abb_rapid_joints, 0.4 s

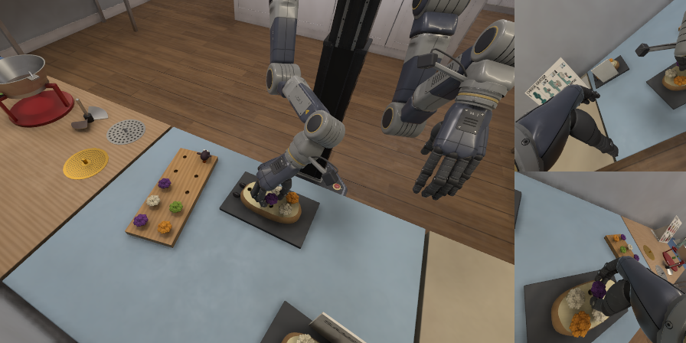R joints -31 45 -11 52 -29 -92 82, 571 10 86, 0 0 -100, 70 -71 0, 31, tips 15 23 124, 23 69 126, 6 70 125, -10 43 56, -22 42 51. L joints 16 35 4 114 11 -114 -13, 470 296 269, 0 0 -100, -100 0 0, 96, tips 15 12 123, 21 -106 124, 4 -106 125, -13 -107 122, -28 -104 102. Torso joints 644. Base. Camera 926 132 663, -57 -27 -78, -45 89 2
T_ROB_R: MoveAbsJ [-31.1,45.1,-10.6,52.2,-29.4,-92.4,82.0], vmax, fine, tool0;
T_ROB_R: g_MoveTo 31.4;
T_ROB_R: Set_thumb [14.8,23.0,124.2];
T_ROB_R: Set_index [23.4,69.1,125.6];
T_ROB_R: Set_middle [5.6,69.7,125.2];
T_ROB_R: Set_ring [-9.7,42.7,55.9];
T_ROB_R: Set_little [-21.6,41.6,51.1];
T_ROB_L: MoveAbsJ [16.4,35.4,4.4,114.3,10.7,-114.2,-13.2], vmax, fine, tool0;
T_ROB_L: g_MoveTo 96.0;
T_ROB_L: Set_thumb [15.0,12.0,123.1];
T_ROB_L: Set_index [21.1,-105.7,124.2];
T_ROB_L: Set_middle [4.0,-106.2,125.3];
T_ROB_L: Set_ring [-12.6,-106.9,121.5];
T_ROB_L: Set_little [-28.2,-104.4,102.2];
Set_torso [644.3];
Set_base [0.0,0.0,0.0];

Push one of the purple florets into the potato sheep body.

T_ROB_R: MoveAbsJ [-31.3,44.8,-10.6,51.0,-29.4,-91.1,83.0], vmax, fine, tool0;
T_ROB_R: g_MoveTo 16.5;
T_ROB_R: Set_thumb [15.3,36.1,121.3];
T_ROB_R: Set_index [23.0,63.1,124.3];
T_ROB_R: Set_middle [5.5,62.7,123.0];
T_ROB_R: Set_ring [-9.8,42.9,55.7];
T_ROB_R: Set_little [-21.1,41.3,51.4];
Set_base [-0.1,-0.2,0.0];
